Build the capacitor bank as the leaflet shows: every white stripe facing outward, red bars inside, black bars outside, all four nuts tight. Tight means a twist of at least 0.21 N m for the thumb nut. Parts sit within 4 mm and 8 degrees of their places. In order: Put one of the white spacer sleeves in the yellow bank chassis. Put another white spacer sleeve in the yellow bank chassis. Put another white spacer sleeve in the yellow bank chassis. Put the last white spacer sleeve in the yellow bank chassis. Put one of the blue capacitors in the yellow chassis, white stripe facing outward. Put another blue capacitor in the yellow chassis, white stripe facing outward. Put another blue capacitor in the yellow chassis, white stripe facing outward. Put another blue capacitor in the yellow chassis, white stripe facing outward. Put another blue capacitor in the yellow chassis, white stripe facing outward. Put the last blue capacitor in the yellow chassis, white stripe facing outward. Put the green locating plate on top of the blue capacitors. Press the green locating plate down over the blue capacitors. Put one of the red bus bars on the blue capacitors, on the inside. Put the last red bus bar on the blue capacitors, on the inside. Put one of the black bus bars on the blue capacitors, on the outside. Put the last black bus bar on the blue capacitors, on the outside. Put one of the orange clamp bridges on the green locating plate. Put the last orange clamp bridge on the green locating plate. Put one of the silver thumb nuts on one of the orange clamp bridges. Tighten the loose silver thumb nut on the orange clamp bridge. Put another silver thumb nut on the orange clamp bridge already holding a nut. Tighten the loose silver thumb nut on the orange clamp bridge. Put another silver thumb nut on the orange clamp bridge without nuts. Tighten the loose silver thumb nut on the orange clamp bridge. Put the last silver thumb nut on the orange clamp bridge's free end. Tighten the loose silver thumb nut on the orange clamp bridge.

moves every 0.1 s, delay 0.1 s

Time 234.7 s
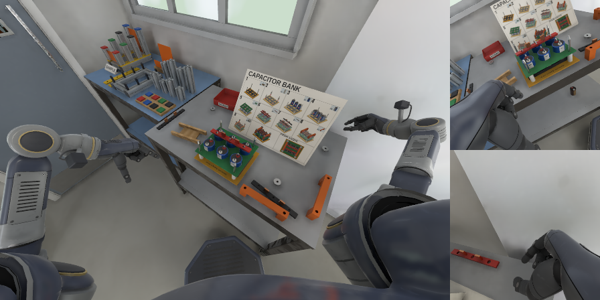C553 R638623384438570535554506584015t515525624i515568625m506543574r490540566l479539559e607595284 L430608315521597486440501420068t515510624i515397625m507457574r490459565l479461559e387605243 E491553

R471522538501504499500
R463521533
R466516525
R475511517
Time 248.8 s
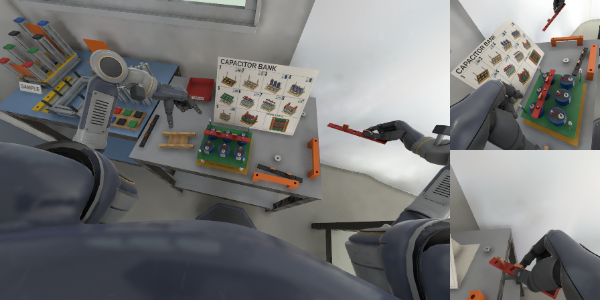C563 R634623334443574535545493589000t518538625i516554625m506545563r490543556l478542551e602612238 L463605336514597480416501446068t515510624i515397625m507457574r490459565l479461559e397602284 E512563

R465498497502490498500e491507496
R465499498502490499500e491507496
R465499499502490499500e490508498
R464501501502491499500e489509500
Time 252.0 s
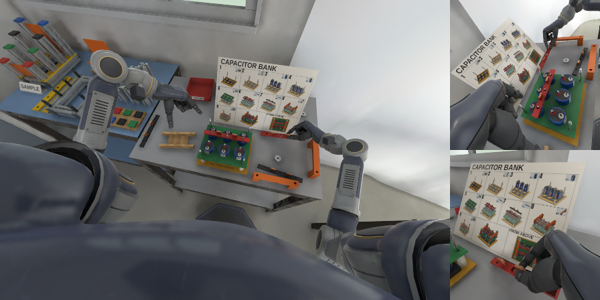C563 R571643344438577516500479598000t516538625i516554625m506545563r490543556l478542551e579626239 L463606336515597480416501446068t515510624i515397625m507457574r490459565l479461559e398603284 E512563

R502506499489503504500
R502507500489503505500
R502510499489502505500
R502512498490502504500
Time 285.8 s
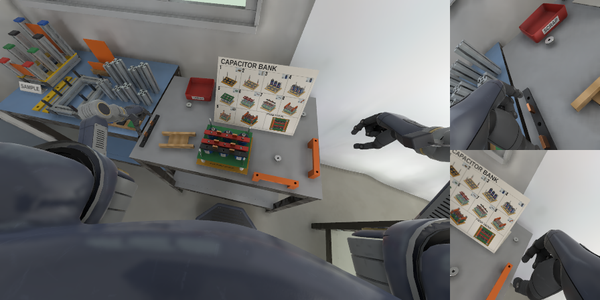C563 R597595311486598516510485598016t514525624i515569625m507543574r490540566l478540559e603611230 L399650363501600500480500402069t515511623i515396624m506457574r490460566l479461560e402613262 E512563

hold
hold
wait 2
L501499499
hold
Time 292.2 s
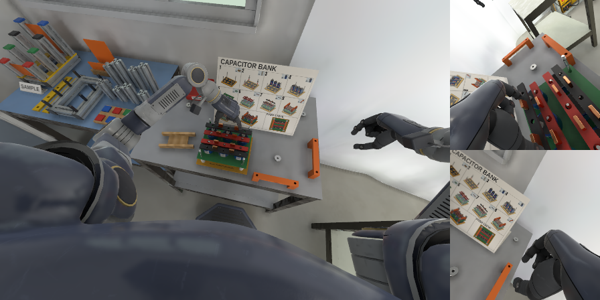C563 R596596311486598516510485598016t514525624i515569625m507543574r490540566l478540559e603611230 L501629346501600500402501520058t515502625i515403626m506455563r490458556l478459551e417598310 E512563

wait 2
L499500499
L499502499501500500500
L498504499
L498504499501500500500
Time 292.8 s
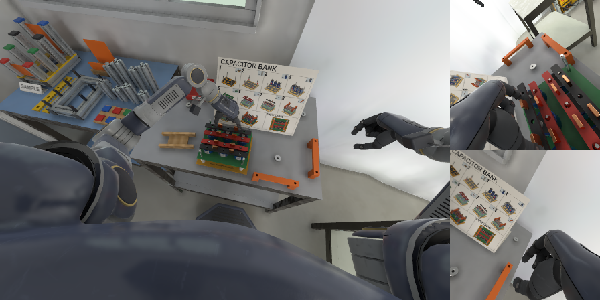C563 R596596311486598516510485598016t514525624i515569625m507543574r490540566l478540559e603611230 L501630346501600501402500520058t515502625i515403626m506455563r490458556l478459551e416599309 E512563

L499504499
L500504499
L500504499
L500504499
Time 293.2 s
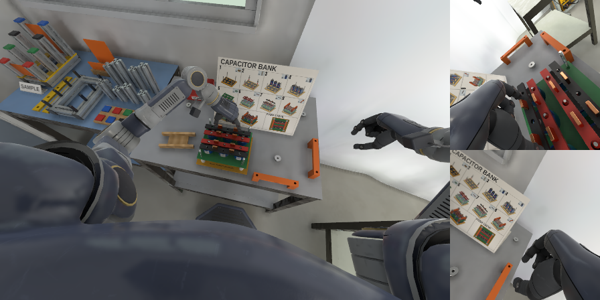C563 R596596311486598516510485598016t514525624i515569625m507543574r490540566l478540559e603611230 L501632346501600501402500520058t515502625i515403626m506455563r490458556l478459551e417600309 E512563

L499505499
L499505499
L499503499
hold
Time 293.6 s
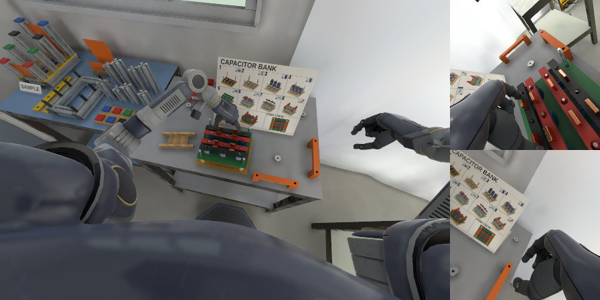C563 R596596311486598516510485598016t514525624i515569625m507543574r490540566l478540559e603611230 L501634346501600501402500520058t515502625i515403626m506455563r490458556l478459551e417601308 E512563

hold
Rt501499500i500501500m500500501
Rt500491501i500511502m499501510
Rt500478502i503523502m498515535
Rt500469500i506530500m497543548
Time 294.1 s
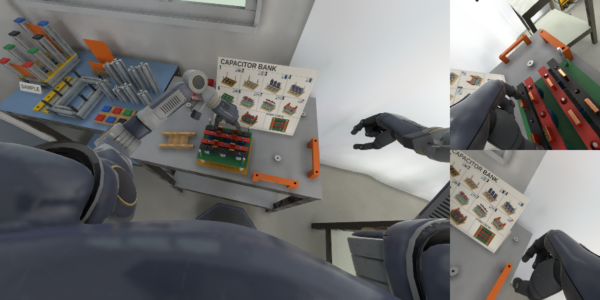C563 R596596311486598516510485598024t515520625i515576627m506543580r490540566l478540559e603611230 L501634346501600501402500520058t515502625i515403626m506455563r490458556l478459551e417601308 E512563

Rt501472497i505523497m499557539
Ri506515497m502544517
Rm503525502
Rt500497499m502511499
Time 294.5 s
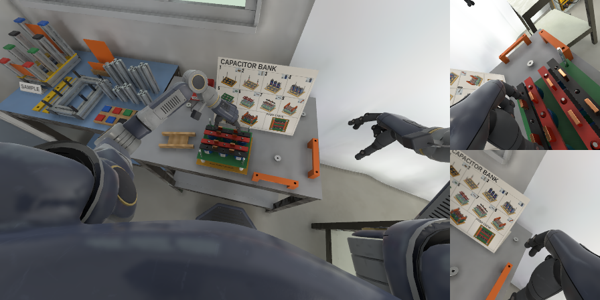C563 R596596311486598516510485598096t515490624i522604625m505598626r490540566l478540559e603611230 L501634346501600501402500520058t515502625i515403626m506455563r490458556l478459551e417601308 E512563

hold
hold
hold
R499500499500499500500t500502501i500499500m500499500 Lt500477501i501523502r500499500
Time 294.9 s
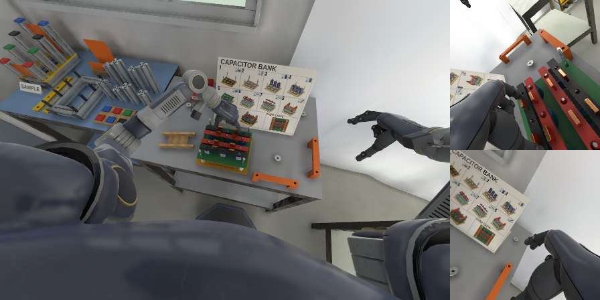C563 R596596311486598516510485598096t515488623i523606624m507606625r490540566l478540559e603611230 L501634346501600501402500520058t515502625i515403626m506455563r490458556l478459551e417601308 E512563

R499504501500496500500t500514501i500491501m500491500 L499500499t499489501i500511502
R500509502499492499500t500517501i500485501m500488500 Lt500501500i500499500r500501500
R501515503499487498500i500486500m500488500 Lt500502500i500499500r500501500
R502518504499483498500t500511500i500488500m500488500 L499498499t500503500i500498500
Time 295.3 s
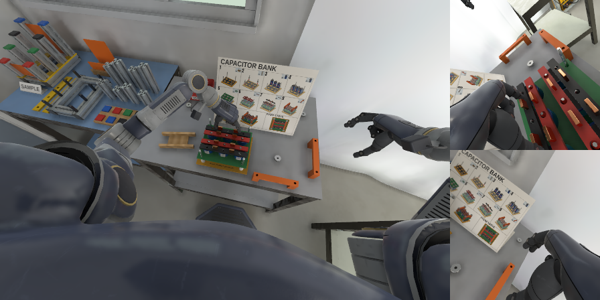C563 R597600312486598513498486599075t515504624i523592625m506595625r490540566l478540559e602612230 L501634346501600501402500520061t515504625i515400625m506455563r490458556l478459551e417601308 E512563

R501521504498482498500t500514500i500488500m500488500 L499488500t500503500i500498500
R500521504498481498500t500507500i500488500m500488500 L497476500500498500500t500504499i500497499m500501503r500501502l500501501
R501521505499481498500t500505500i500495500m500489500 L489473499499492499500t500504499m500500506r500501504l500501503e489491500
R501521505499481497500t500503500i500496500m500495500 L479476497498486499500m500500506l500500505
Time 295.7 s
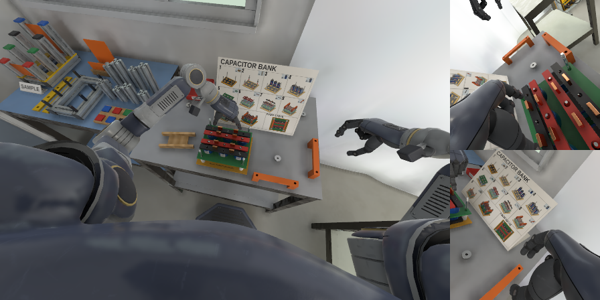C563 R597609314486599507470489595051t515514624i523579625m506580625r490540566l478540559e601613231 L499627346501600501401501515067t515508624i515397625m506456566r490459558l478459552e414598308 E512563

R500521505499482497500m500496500 L473481497498483499500m500500506r500501506l500500504
R500521506499482497500t500499500i500499500m500499500 L472484497498482498500t500501500m500500505l500501502
R501520506500481497500t500504500i500497500m500496500r500500499l501500499 L472486497498481498500m500501504r500500504l500500502
R501520505500481497500t500501500i500499500m500499500r500500501l501499501e508494507 L472486497498481498500m500500503r500500502
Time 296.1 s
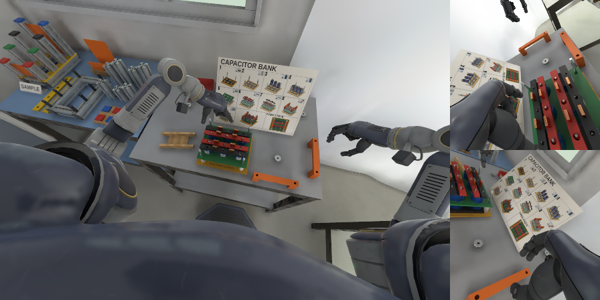C563 R598619317489599502444492582046t515516624i523577625m506577625r490540566l478540559e603612235 L488619345504600498401504488069t515511624i515396624m506456573r490460564l478460556e406600300 E512563

R501520504500481497500t500504500i500498500m500498500r500500499l501500500e509493507 L472486498498482498500r500500502l501500502
R502520504500482497500t499500500i500501500m500501500r500500501l500500501 L472486498498482498500
R501521504500482497500 L472487498499482498500e487502479
R501521504500481497500t500499500 L472487499499482497500l500501501e488501478
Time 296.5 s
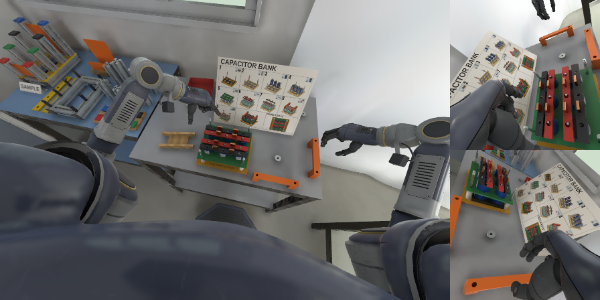C563 R599628319493600499423495563043t515518624i523576625m506576625r490540566l479539559e606609238 L476613344508600498408506461069t515511623i515396624m506456574r490460566l479460558e400602289 E512563

R501521504501481497500 L472486499499482497500
R502521505501482497500 L472486498499482498500
R502521505501482497500 L472486497499481498500l501500501
R501520504501482498500 L472486497499481497500
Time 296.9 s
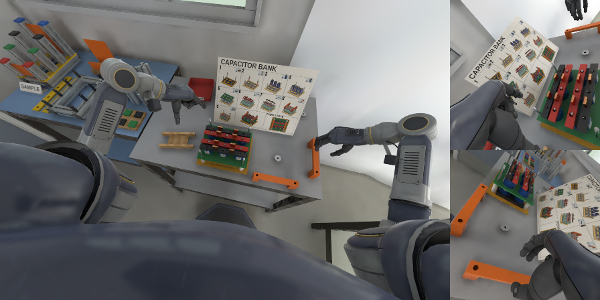C563 R600639321498600499407499536044t515517624i523577625m506576625r490540567l479539560e608607244 L462607343513599500426510434069t515511623i515396624m506456574r490460566l479461559e397603280 E512563

R500517502501485498500 L472486497500482497500
R500512502501489498500 L472486498500482498500
R500506501501494499500 L472486497500482498500e493498484
L472487496500482498500
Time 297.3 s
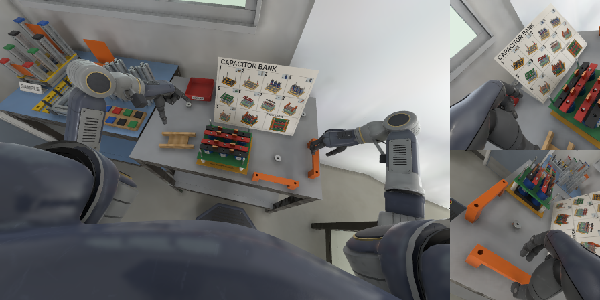C563 R600643322500600499403500523044t515517624i523577625m506576625r490540567l479539560e609605248 L452601343516599503444512418069t515511623i515396624m506456574r490460566l479461559e395604272 E512563

L472487496501482497500
L474488497501483497500
L479490498500486498500
L484492499500490499500
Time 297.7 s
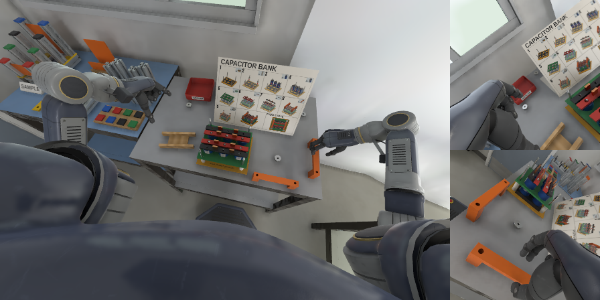C563 R600643323500600500403500523044t515517624i523577625m506576625r490540567l479539560e609605248 L441596342519598509467515407069t515511623i515396624m506456574r490460566l479461559e394605266 E512563

L492495499500495500500
hold
L500500499
hold
hold
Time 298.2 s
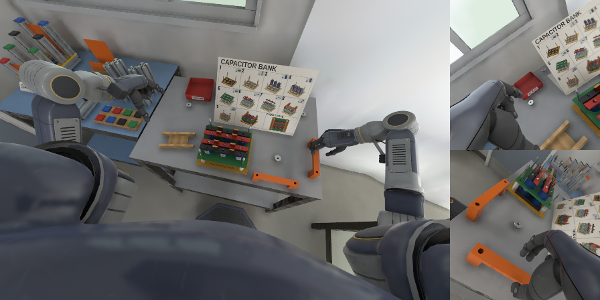C563 R600643323500600500403500523044t515517624i523577625m506576625r490540567l479539560e609605248 L439595342519598509471515405069t515511623i515396624m506456574r490460566l479461559e393604265 E512563

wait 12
R500509499500499500500
R500518500
R499520500
R499517499
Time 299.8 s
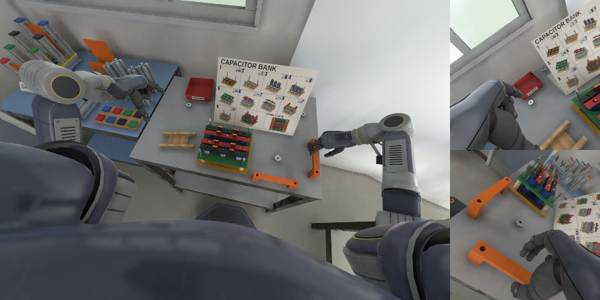C563 R600649323500600499402500522044t515517624i523577625m506576625r490540567l479539560e607607249 L439595342519598510471515405069t515511623i515396624m506456574r490460566l479461559e393604265 E512563

R500510498
R500503498
hold
hold
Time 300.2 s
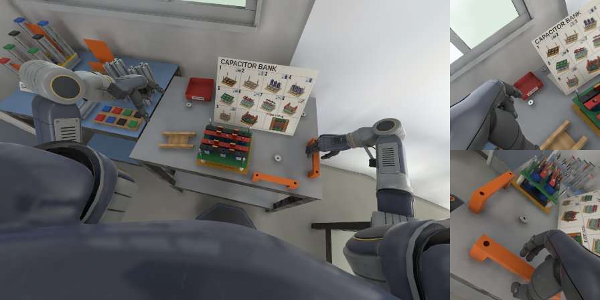C563 R600652323500600499402500522044t515517624i523577625m506576625r490540567l479539560e606608248 L439595342519598510471515405069t515511623i515396624m506456574r490460566l479461559e393604265 E512563

Rt500505500i500495500m500495500
hold
Rt500505500i500495500m500495500
Rt500504500i500495500m500495500
Rt500504500i500495500m500495500
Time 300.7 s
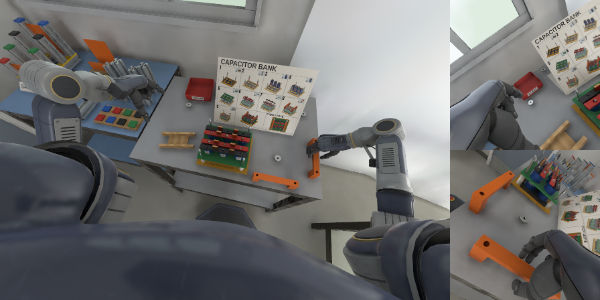C563 R600652323500600499402500522034t515522624i523571625m506571625r490540567l479539560e606608248 L439595342519598509471515405069t515511623i515396624m506456574r490460566l479461559e393604265 E512563

Rt500504500i500495500m500495500
Rt500504500i500495500m500495500
Rt500505500i500495500m500495500
Rt500505500i500495500m500495500
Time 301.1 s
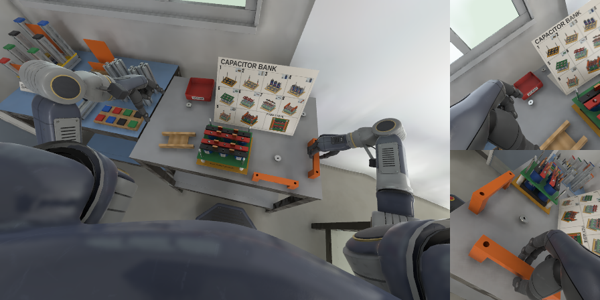C563 R600652323500600499402500522023t515527625i523565625m506565626r490540567l479539560e606608248 L439595342519598509471515405069t515511623i515396624m506456574r490460566l479461559e393604265 E512563

Rt500501500i500499500m500499500
Rt500508498i500496499m500496498r500500498l500500499
Rt501516495i499493497m499493496r500500497l500500497 L501499499
Rt502521493i499491497m499490496l501500497
Rr500500497
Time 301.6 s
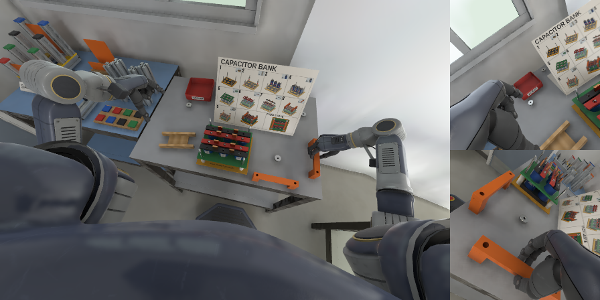C563 R600652323500600499402500522019t515529624i524563625m506563625r490540564l479539557e606608248 L439595342519598509471515405069t515511623i515396624m506456574r490460566l479461559e393604266 E512563

Ri499490497m500489496r500500497l501501498
Ri498489497l500500498
Rr500500497l500500498
Rm499490496r500500497l500500498
hold
